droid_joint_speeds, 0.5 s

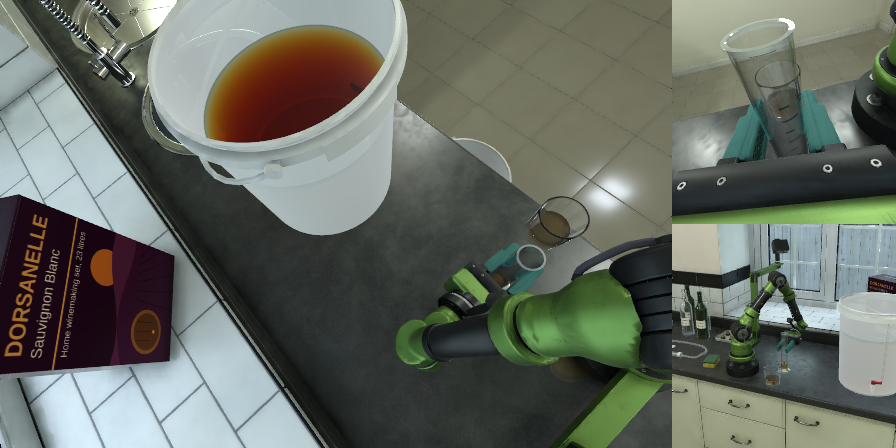R joints -45 34 7 122 -75 120 -51, 201 61 129, -8 -96 -26, -100 9 0, 38. Camera 243 295 702, 36 -10 -93, -65 -74 -17

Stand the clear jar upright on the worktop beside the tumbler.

[0.00, 0.00, 0.00, 0.00, 0.00, 0.00, 0.00, 0.00]
